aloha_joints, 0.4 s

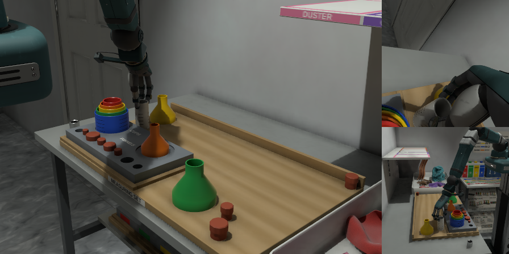R joints -35 67 84 -8 0, 577 383 102, -1 0 -100, 82 58 -1, 33, tips 15 22 125, 21 70 125, 4 71 125. Torso joints 842. Base. Camera -62 -587 477, 61 71 -37, 76 -65 1
[-0.614, 1.168, 1.469, -0.131, 0.002, 0.34, 0.015, 0.022, 0.125, 0.021, 0.070, 0.125, 0.004, 0.071, 0.125, 0.842, 0.000, 0.000, 0.000]

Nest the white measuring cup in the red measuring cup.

[-0.615, 1.162, 1.470, -0.128, 0.002, 0.19, 0.016, 0.036, 0.122, 0.020, 0.060, 0.123, 0.005, 0.066, 0.124, 0.842, 0.000, 0.000, 0.000]
